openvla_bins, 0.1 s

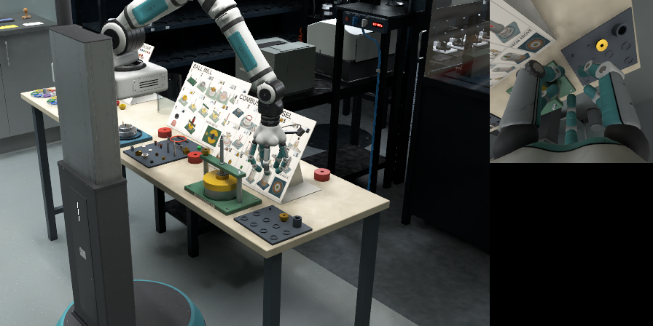R 77 14 2109, -1 92 40, -74 26 -62, 46, tips 0 -31 147, 29 -10 147, 18 25 146, -18 25 146, -29 -10 147. Base. Camera 1855, 1 -92 -40

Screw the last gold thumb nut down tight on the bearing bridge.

128 128 128 128 128 128 73 128 128 128 128 128 128 128 128 128 128 128 128 128 128 128 126 111 128
